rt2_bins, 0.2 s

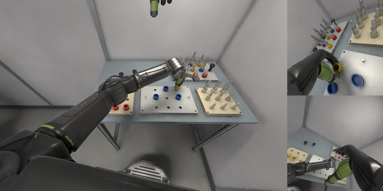R 424 40 495, 0 0 -100, 100 0 0, 96, tips 15 -12 123, 21 106 124, 4 106 125, -13 107 122, -28 104 102. L 611 -115 65, 0 0 -100, -88 47 0, 27, tips 15 -24 124, 24 -67 126, 7 -66 125, -10 -43 56, -22 -42 51. Base. Camera 99 13 551, 62 12 -77, 18 -98 0

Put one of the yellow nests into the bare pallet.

0 128 128 128 128 128 128 0 128 128 128 128 128 128 128 128 128 128 128 128 128 128 128 128 128 128 127 128 128 222 128 128 128 128 128 128 128 128 128 128 128 128 128 128 128 128 128 128
